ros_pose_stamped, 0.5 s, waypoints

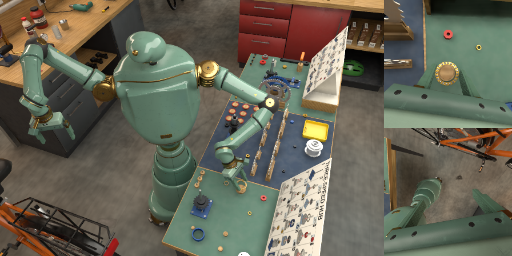R 306 -420 1271, 0 0 -100, 0 -100 0, 110. L 420 329 905, 35 35 -87, 72 -70 0, 54. Base. Camera 1167 89 2143, -68 3 -73, 13 99 -8
right_pose: {position: {x: 0.3057, y: -0.4195, z: 1.2708}, orientation: {x: -1.000, y: -0.002, z: 0.000, w: 0.000}}
right_gripper: {position: 0.1100}
left_pose: {position: {x: 0.4198, y: 0.3288, z: 0.9053}, orientation: {x: -0.890, y: -0.376, z: -0.239, w: 0.098}}
left_gripper: {position: 0.0537}
base: {forward: 0.0000, left: 0.0000, turn_left: 0.000}

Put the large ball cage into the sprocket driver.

right_pose: {position: {x: 0.3058, y: -0.4197, z: 1.2707}, orientation: {x: -1.000, y: -0.002, z: 0.000, w: 0.000}}
left_pose: {position: {x: 0.4655, y: 0.1873, z: 1.0286}, orientation: {x: -0.921, y: -0.291, z: -0.247, w: 0.079}}
left_gripper: {position: 0.0476}
